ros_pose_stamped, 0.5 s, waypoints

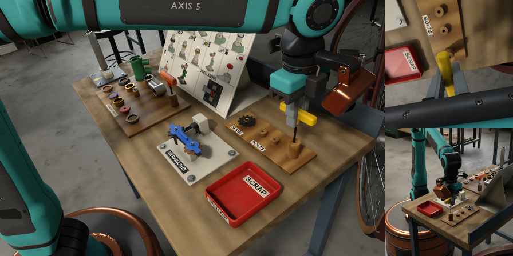R 695 -40 921, 1 -2 -100, 94 35 0, 15. Camera 444 -429 1291, 7 77 -64, 96 -22 -15
pose: {position: {x: 0.6954, y: -0.0403, z: 0.9206}, orientation: {x: 0.569, y: 0.822, z: -0.004, w: 0.009}}
gripper: {position: 0.0151}

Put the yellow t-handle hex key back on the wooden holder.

pose: {position: {x: 0.6951, y: -0.0399, z: 0.9060}, orientation: {x: 0.569, y: 0.822, z: -0.004, w: 0.008}}
gripper: {position: 0.0000}
